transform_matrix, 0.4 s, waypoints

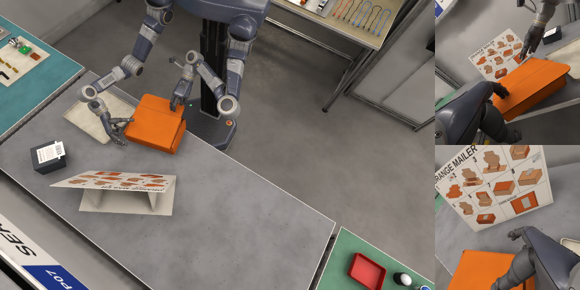R 616 -96 125, -39 78 -50, 86 12 -49, 96, tips 15 -12 123, 24 106 124, 7 106 126, -10 40 66, -22 39 59. L 363 19 121, 26 -8 -96, -96 -11 -25, 78, tips 15 -1 124, 24 -93 125, 6 -94 125, -10 -40 66, -21 -39 59. Base. Camera 955 482 1183, -41 -15 -90, -45 89 5
right matrix: 0.324 0.862 -0.389 0.616 0.620 0.118 0.776 -0.096 0.715 -0.492 -0.496 0.125; gripper: 0.096; thumb: 0.015 -0.012 0.123; index: 0.024 0.106 0.124; middle: 0.007 0.106 0.126; ring: -0.010 0.040 0.066; little: -0.022 0.039 0.059
left matrix: 0.086 -0.961 0.262 0.363 -0.991 -0.109 -0.075 0.019 0.101 -0.254 -0.962 0.121; gripper: 0.078; thumb: 0.015 -0.001 0.124; index: 0.024 -0.093 0.125; middle: 0.006 -0.094 0.125; ring: -0.010 -0.040 0.066; little: -0.021 -0.039 0.059
base: 0.000 0.000 0.000

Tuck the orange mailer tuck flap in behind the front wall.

right matrix: 0.243 0.920 -0.308 0.596 0.606 0.104 0.789 -0.084 0.758 -0.378 -0.532 0.095; thumb: 0.015 -0.013 0.124; index: 0.024 0.105 0.124; ring: -0.010 0.041 0.065; little: -0.021 0.039 0.059
left matrix: 0.088 -0.963 0.253 0.360 -0.991 -0.111 -0.079 0.018 0.104 -0.244 -0.964 0.108; gripper: 0.077; middle: 0.006 -0.091 0.126
